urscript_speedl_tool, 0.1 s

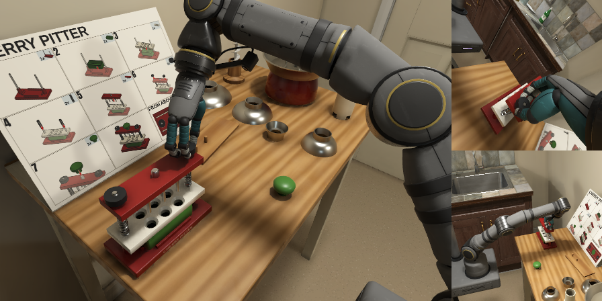R -46 307 396, 0 100 0, -38 0 -93, 20, tips 13 23 104, 20 56 105, 5 57 104. Base. Camera 456, 3 62 78, 100 -5 0

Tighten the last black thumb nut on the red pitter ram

speedl(in_tool([0.000, 0.000, 0.000, 0.00, 0.01, 1.61]), a=5)
rq_move(237)
set_thumb([-0.005, -0.016, 0.010])
set_index([0.002, 0.010, 0.005])
set_middle([0.000, 0.000, 0.000])
set_base([0.000, 0.000, 0.00])
